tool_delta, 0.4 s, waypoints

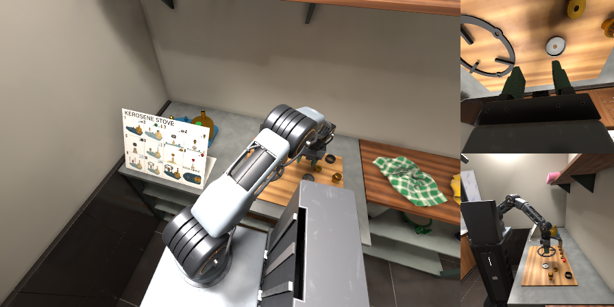R 334 698 509, 0 100 0, 95 0 -31, 50. Base. Head -75 52. Camera 835, 0 79 61, 100 0 0

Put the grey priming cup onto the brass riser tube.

R487549547499500496500 B500500500 E500500
